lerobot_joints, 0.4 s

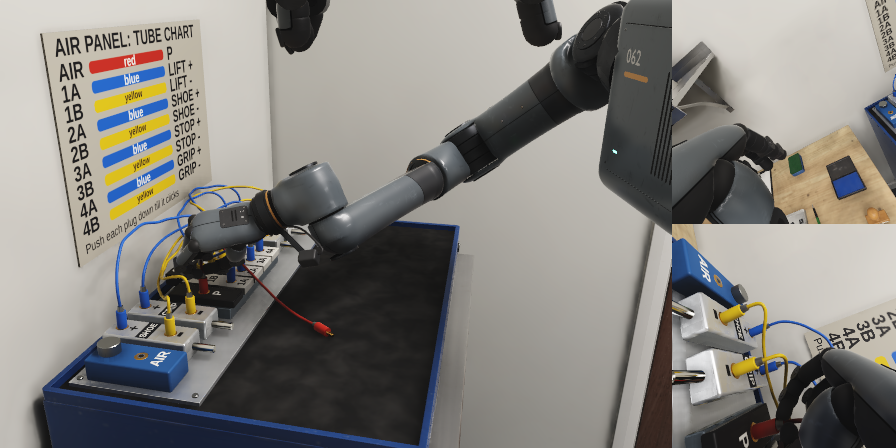R joints 31 43 -52 97 -10 -55 44, 674 -174 63, 45 -35 -82, 87 38 32, 0, tips 14 36 107, 24 51 108, 6 45 64, -14 43 57. L joints 71 128 -44 114 -63 73 -164, 422 332 441, 0 0 -100, -100 0 0, 96, tips 17 13 122, 29 -106 123, 6 -107 125, -18 -107 121. Torso joints 795. Base. Camera 460 652 453, 1 -94 -35, -100 -1 0
{"right_j1.pos": 31.1, "right_j2.pos": 42.7, "right_j3.pos": -51.7, "right_j4.pos": 96.9, "right_j5.pos": -9.5, "right_j6.pos": -54.6, "right_j7.pos": 44.5, "right_grip.pos": 0, "right_thumb_x.pos": 13.8, "right_thumb_y.pos": 36.5, "right_thumb_z.pos": 106.7, "right_index_x.pos": 24.3, "right_index_y.pos": 51.4, "right_index_z.pos": 108.1, "right_middle_x.pos": 5.6, "right_middle_y.pos": 45.2, "right_middle_z.pos": 63.7, "right_ring_x.pos": -13.5, "right_ring_y.pos": 42.6, "right_ring_z.pos": 56.8, "left_j1.pos": 71.4, "left_j2.pos": 127.9, "left_j3.pos": -44.4, "left_j4.pos": 113.7, "left_j5.pos": -63.5, "left_j6.pos": 73.0, "left_j7.pos": -164.4, "left_grip.pos": 100, "left_thumb_x.pos": 16.9, "left_thumb_y.pos": 12.6, "left_thumb_z.pos": 122.0, "left_index_x.pos": 29.1, "left_index_y.pos": -106.0, "left_index_z.pos": 123.5, "left_middle_x.pos": 5.6, "left_middle_y.pos": -106.9, "left_middle_z.pos": 124.6, "left_ring_x.pos": -18.0, "left_ring_y.pos": -107.0, "left_ring_z.pos": 121.0, "t1.pos": 795.3, "forward.pos": 0.0, "left.pos": 0.0, "turn_left.pos": 0.0}

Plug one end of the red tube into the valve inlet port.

{"right_j1.pos": 31.1, "right_j2.pos": 43.0, "right_j3.pos": -51.5, "right_j4.pos": 97.3, "right_j5.pos": -9.3, "right_j6.pos": -55.0, "right_j7.pos": 44.1, "right_grip.pos": 0, "right_thumb_x.pos": 19.2, "right_thumb_y.pos": 49.4, "right_thumb_z.pos": 101.0, "right_index_x.pos": 23.3, "right_index_y.pos": 38.7, "right_index_z.pos": 100.8, "right_middle_x.pos": 5.6, "right_middle_y.pos": 45.2, "right_middle_z.pos": 63.6, "right_ring_x.pos": -13.4, "right_ring_y.pos": 42.4, "right_ring_z.pos": 57.3, "left_j1.pos": 71.5, "left_j2.pos": 127.9, "left_j3.pos": -44.4, "left_j4.pos": 113.8, "left_j5.pos": -63.4, "left_j6.pos": 72.9, "left_j7.pos": -164.3, "left_grip.pos": 100, "left_thumb_x.pos": 16.8, "left_thumb_y.pos": 12.6, "left_thumb_z.pos": 122.0, "left_index_x.pos": 29.1, "left_index_y.pos": -106.0, "left_index_z.pos": 123.5, "left_middle_x.pos": 5.6, "left_middle_y.pos": -106.9, "left_middle_z.pos": 124.6, "left_ring_x.pos": -18.0, "left_ring_y.pos": -107.0, "left_ring_z.pos": 121.0, "t1.pos": 795.7, "forward.pos": 0.0, "left.pos": 0.0, "turn_left.pos": 0.0}
